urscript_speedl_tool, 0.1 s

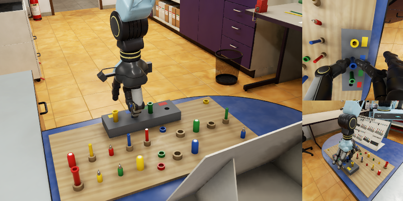R -74 489 818, -3 100 6, -38 -6 92, 10, tips 0 -17 176, 30 97 176, 0 16 177, -30 103 174. Camera 566, -2 49 87, 100 3 0

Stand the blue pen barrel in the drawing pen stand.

speedl(in_tool([0.000, 0.002, 0.016, 0.00, 0.00, 0.00]), a=5)
rq_move(255)
set_thumb([0.000, 0.000, 0.000])
set_index([0.000, 0.000, 0.000])
set_middle([0.000, 0.000, 0.000])
set_ring([0.000, 0.000, 0.000])
